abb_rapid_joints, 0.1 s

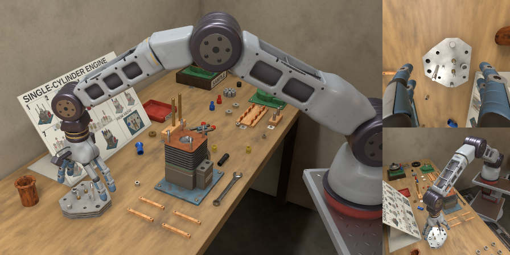R joints 8 56 65 0 59 23, 995 -99 74, 0 0 -100, 86 -51 0, 126, tips 19 -74 147, 18 74 147, -18 74 147, -18 -74 147. Torso joints 399. Base. Camera 752 756 761, -4 -85 -52, -100 5 0
MoveAbsJ [8.0,55.7,65.2,0.1,59.2,22.9], vmax, fine, tool0;
g_MoveTo 126.1;
Set_thumb [18.9,-73.6,147.2];
Set_index [18.4,73.7,147.0];
Set_middle [-18.4,73.9,147.0];
Set_ring [-18.4,-74.2,146.7];
Set_torso [398.8];
Set_base [0.0,0.0,0.0];

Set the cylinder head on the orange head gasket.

MoveAbsJ [8.0,56.8,65.5,0.3,57.5,22.9], vmax, fine, tool0;
Set_index [18.4,73.5,147.2];
Set_middle [-18.4,74.3,147.1];
Set_ring [-18.4,-74.1,146.8];
